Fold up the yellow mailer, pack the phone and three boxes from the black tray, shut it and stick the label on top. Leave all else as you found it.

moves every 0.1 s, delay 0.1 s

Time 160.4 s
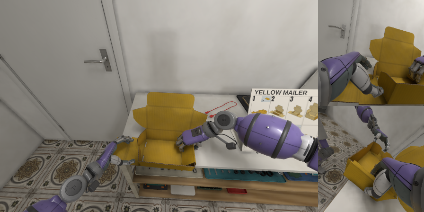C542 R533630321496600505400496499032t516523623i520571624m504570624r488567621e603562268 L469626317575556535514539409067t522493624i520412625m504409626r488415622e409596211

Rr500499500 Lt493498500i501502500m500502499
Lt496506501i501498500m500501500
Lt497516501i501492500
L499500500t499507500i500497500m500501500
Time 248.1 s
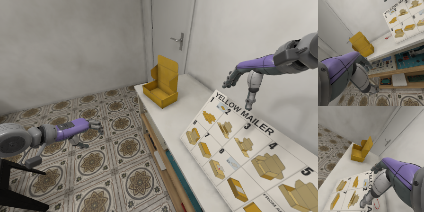C542 R567557328499600502480497598094t515492624i521602626m504601626r487602621e621530248 L434607319516597520439526425056t515488625i521418625m504417626r487418622e374534236

R552500505500495499500
R552500504499495500500
R550501504499496500500
R548505503499496499500
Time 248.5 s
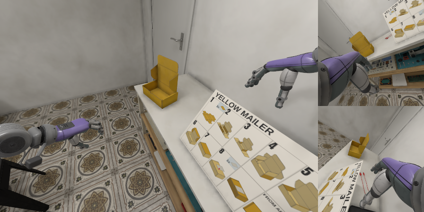C542 R589557329499600501473499596094t515492624i521602626m504601626r487602621e624531240 L434607319516597520439526425056t515488625i521418625m504417626r487418622e374534236

R545510502499496499500
R540516501500496499500
R535523499500497500500
R531532497500497500500
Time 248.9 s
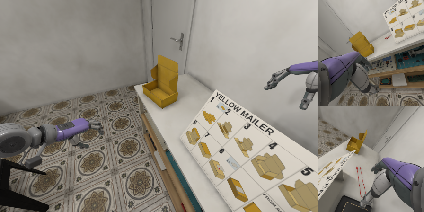C542 R607562330500600500467500594094t515492624i521602626m504601626r487602621e625533236 L434607319516597520439526425056t515488625i521418625m504417626r487418622e375534236

R526538495
R523544494500498499500
R522547493500498499500
R522548493500498500500
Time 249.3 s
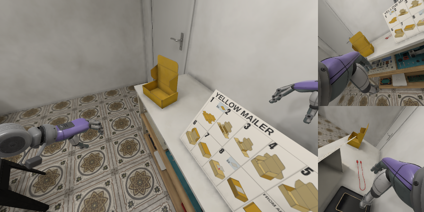C542 R617577328500600500464500593094t515492624i521602626m504601626r487602621e625535234 L434607319516597520439526425056t515488625i521418625m504417626r487418622e374534236

R522546494500498500500e500505500
R521545494500498500500e499505503
R518541494
R511527495
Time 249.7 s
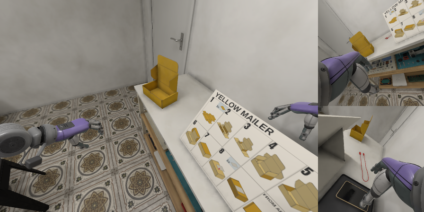C542 R628599325500600500461500592094t515492624i521602626m504601626r487602621e625539234 L434607319516597520439526425056t515488625i521418625m504417626r487418622e375534236

R504510498
hold
hold
R499515501500499500500t500504500i500497500m500497500r500497500
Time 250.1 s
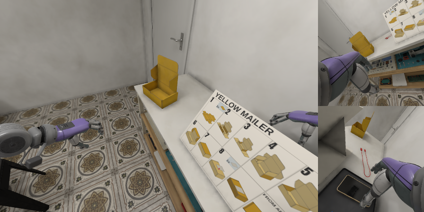C542 R630604325500600500461500592094t515492624i521602626m504601626r487602621e625539234 L434607319516597520439526425056t515488625i521418625m504417626r487418622e375534236

R499530503
R498537503t500504501i500499500m500499500
R499536503t500517502i500492501m500495500
R498537502500499499500t500500499i500499500m500499500
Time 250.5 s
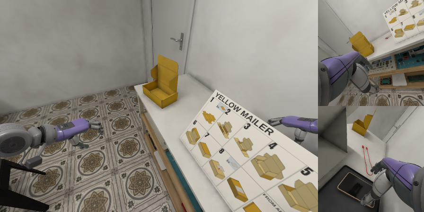C542 R629616325499600500460500592087t515496625i521599626m504599626r488599621e623545238 L434607319516597520439526425056t515488625i521418625m504417626r487418622e374534236

R497534502t500497499
R498521501i500504499
hold
hold
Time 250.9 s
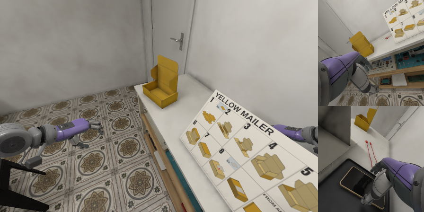C542 R628628326500600500459500591085t515497625i521597626m504597626r488599621e622549241 L434607319516597520439526425056t515488625i521418625m504417626r487418622e374534236

hold
R501506500
R501513499
R500517499
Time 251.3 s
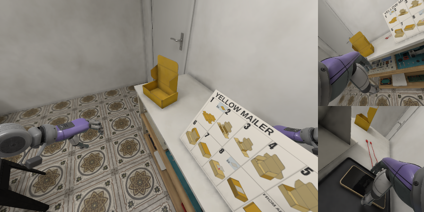C542 R629630326500600500459500591087t515496625i521598626m504597625r488599621e621551242 L434607319516597520439526425056t515488625i521418625m504417626r487418622e375534236

R501515500e497506506
R500510500e498503505
R500503500
hold
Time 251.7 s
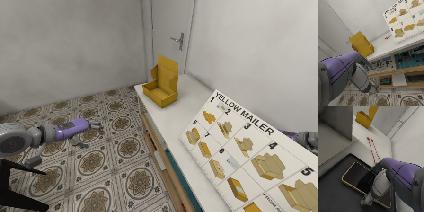C542 R629634326500600500459500591087t515496625i521598626m504597625r488599621e620552244 L434607319516597520439526425056t515488625i521418625m504417626r487418622e375534236

hold
Rt500502500i500498500m500498500r500496500
Rt500508500i500492500m500492500r500491500
Rt500511500i500489500m500488500r500487500
Rt500510500i500490500m500490500r500494500
Rt500508501i500498501m499500500
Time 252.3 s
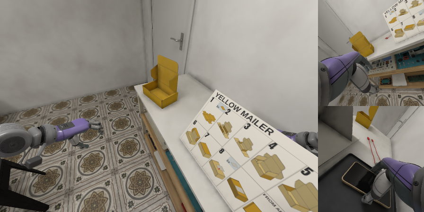C542 R629635326500600500459500591074t515502625i521591626m504591626r488591621e620552244 L434607319516597520439526425056t515488625i521418625m504417626r487418622e374534236

Rt501524500i500492501m500498500r500497500
Rt501537496i499484500m500494499r500495500
Rt501536496i499481500m500491499
Rt501536495i499479499m500488499
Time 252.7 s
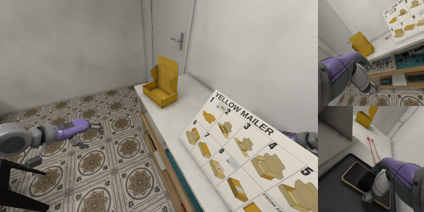C542 R629634326500600500459500591071t516505625i521590626m504591626r487590621e620552244 L434607319516597520439526425056t515488625i521418625m504417626r487418622e375534236

Rr501494500
hold
Rt500536495i500480499
hold
R500498500
R501490500
R501480500
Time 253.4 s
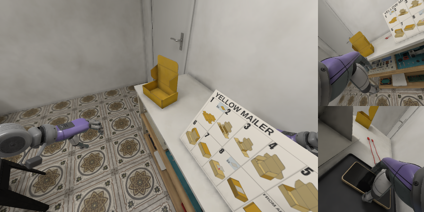C542 R629633326500600500459500591070t516505625i521590626m504590626r488590621e621551243 L434607319516597520439526425056t515488625i521418625m504417626r487418622e374534236

R501471500
R501466500
R501463500t499536495
R501461500
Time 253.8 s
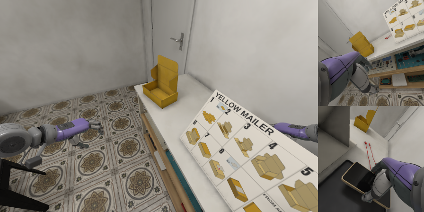C542 R629619326501600500459500591070t516505625i521590626m504590626r488590621e623545239 L434607319516597520439526425056t515488625i521418625m504417626r487418622e374534236

R501460500
R500462500
R500477500
hold
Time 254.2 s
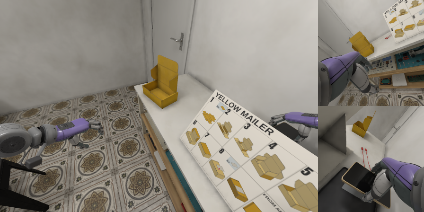C542 R629605326501600500459500591070t515505625i521590626m504590626r488590621e625540235 L434607319516597520439526425056t515488625i521418625m504417626r487418622e375534236

hold
hold
R495479501500502501500
R491458502500504501500
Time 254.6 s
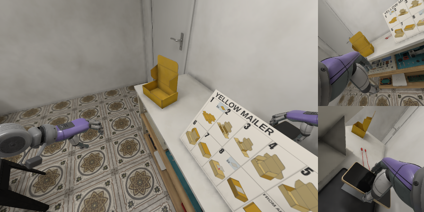C542 R628602326500600500460500592070t515505625i521590626m504590626r488590621e625539235 L434607319516597520439526425056t515488625i521418625m504417626r487418622e374534236

R489449502500505500500
R488450503500505500500
R486450504500506500500
R486452503500506500500
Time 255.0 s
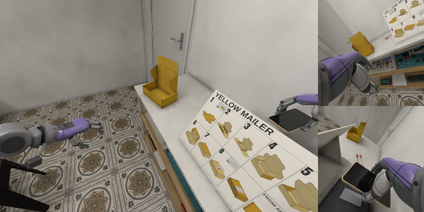C542 R623581327500600500468500595070t515505625i521590626m504590626r488590621e626535232 L434607319516597520439526425056t515488625i521418625m504417626r487418622e374534236

R484454503500505500500
R482459502500505500500e501490503
R478466501500506500500
R473471500501507500500
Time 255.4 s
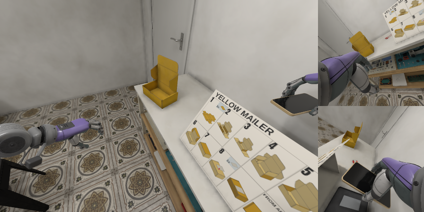C542 R616563328500600500476500597070t515505625i521590626m504590626r488590621e625531233 L434607319516597520439526425056t515488625i521418625m504417626r487418622e374534236

R467479500501507500500
R463486500500507500500
R458491501500507500500
R454496500501507501500
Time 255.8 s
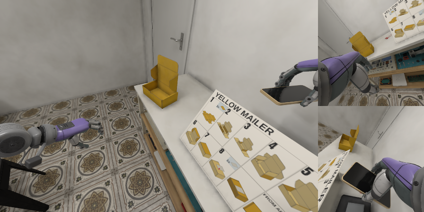C542 R600556328501600501487499599070t515505625i521590626m504590626r488590621e625530236 L434607319516597520439526425056t515488625i521418625m504417626r487418622e374534236

R452500498501508501500
R451501498501508500500
R450501499500508500500
R449502499500508501500e490496530
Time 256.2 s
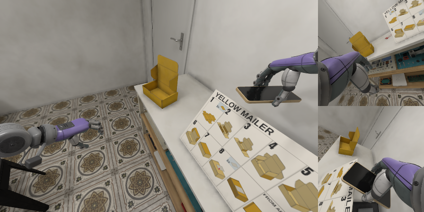C542 R579556327501600502499498600070t515505625i521590626m504590626r488590621e623530244 L434607319516597520439526425056t515488625i521418625m504417626r487418622e374534236

R450501499501508501500e487492532
R452500498501508500500
R451500497501508500500m501489499r500494500
R450499497501508500500
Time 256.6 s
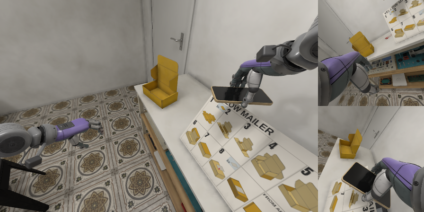C542 R557557326501600504511496599070t515505625i521590626m504590626r488590621e616527259 L434607319516597520439526425056t515488625i521418625m504417626r487418622e374534236

R450499498500508500500
R450500498500508500500
R449501498501508500500e460491541
R452501497501507500500e461486534
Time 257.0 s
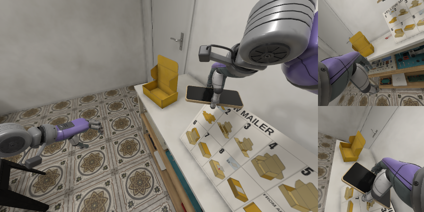C542 R538557325501600504522495597070t515505625i521590626m504590626r487590621e605526273 L434607319516597520439525425056t515488625i521418625m504417626r487418622e374534236

R471501498500504500500e475489519
R491500499500502500500e491495506
hold
R501499500
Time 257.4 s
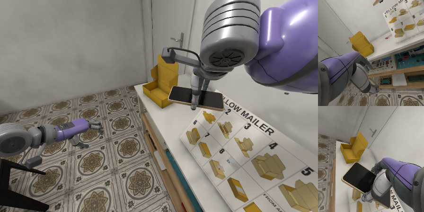C542 R528557325502600505528495596070t515505625i521590626m504590626r487590621e594522283 L434607319516597520439526425056t515488625i521418625m504417626r487418622e374534236

hold
B505503500
B513508500
B522513500
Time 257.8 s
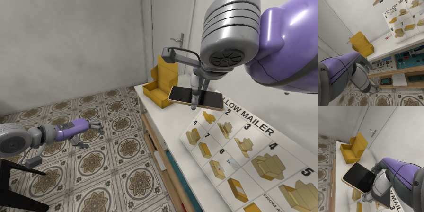C542 R528557325502600505527494596070t515505625i521590626m504590626r487590621e593522284 L433607319516597520439526425056t515488625i521418625m504417626r487418622e374534237

B530518500
B538523500
B545527499
B551531499
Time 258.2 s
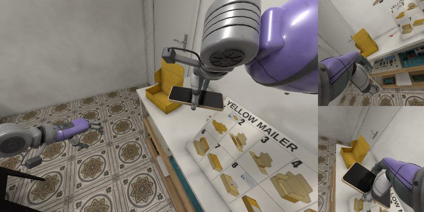C542 R528557325502600505527494596070t515505625i521590626m504590626r487590621e594522283 L433607319516597520439526425056t515488625i521418625m504417626r487418622e374534237

B554533500
B557535500
B558535499
B557534499
